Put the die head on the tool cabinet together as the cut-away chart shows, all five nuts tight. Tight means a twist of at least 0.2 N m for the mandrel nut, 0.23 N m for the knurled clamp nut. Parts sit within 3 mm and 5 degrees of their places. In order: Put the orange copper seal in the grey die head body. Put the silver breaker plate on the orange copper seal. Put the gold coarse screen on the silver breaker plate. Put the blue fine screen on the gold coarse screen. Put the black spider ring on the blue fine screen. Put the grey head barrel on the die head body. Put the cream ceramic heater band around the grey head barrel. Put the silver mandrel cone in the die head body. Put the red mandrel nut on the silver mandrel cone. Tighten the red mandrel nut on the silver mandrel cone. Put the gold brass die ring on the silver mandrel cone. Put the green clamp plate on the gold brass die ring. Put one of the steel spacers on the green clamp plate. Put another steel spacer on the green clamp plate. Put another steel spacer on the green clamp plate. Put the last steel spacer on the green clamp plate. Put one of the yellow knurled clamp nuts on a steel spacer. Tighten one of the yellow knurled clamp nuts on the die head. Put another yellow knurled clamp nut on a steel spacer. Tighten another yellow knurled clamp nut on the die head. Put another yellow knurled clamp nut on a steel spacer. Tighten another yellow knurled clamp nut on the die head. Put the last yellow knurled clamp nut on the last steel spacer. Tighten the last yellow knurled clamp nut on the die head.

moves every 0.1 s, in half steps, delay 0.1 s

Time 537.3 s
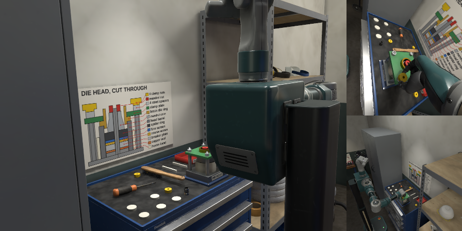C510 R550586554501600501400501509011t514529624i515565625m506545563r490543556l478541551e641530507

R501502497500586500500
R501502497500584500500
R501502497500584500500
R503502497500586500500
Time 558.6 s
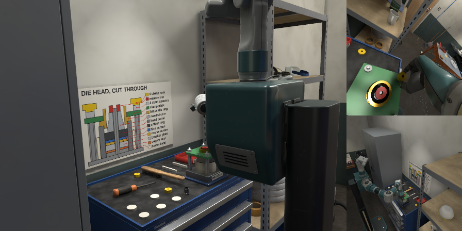C510 R550587554499600500591501542011t513529624i515566625m506545562r490543556l478542551e606524533

R498498501500542500500t500499500i500501500
R500498500501482502500e503484497
R500498500501428502500t501498500i500501500
R499498498500396500500t501498500i500501500e548488480
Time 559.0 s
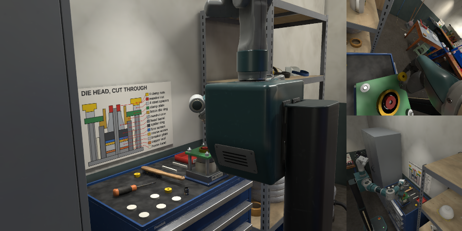C510 R550587554500600500599500512014t512528624i514569625m506545562r490543556l478542551e602522535

R500498494502386499500t501496500i500502500
R500496494502386499500t501494500i500504500m500499505r500498504l500498504
R502498493500386500500m500499506l500499503
R501500496500386500500t501497500m500501507r500498507l501498506
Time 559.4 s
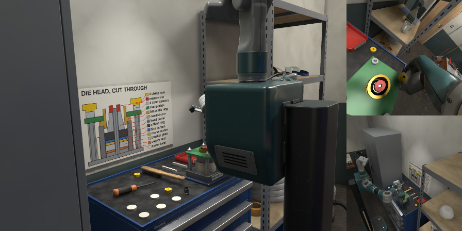C510 R549587554500600499554500584020t514522624i515572625m506544565r490542558l478540553e620524526

R501500497501386502500m500500506r500500504l501499504
R501498497501390502500m500500505r500500504l501499504
R501498497501396502500m500500502
R499498498501402504500m500500502r500500502l500500502
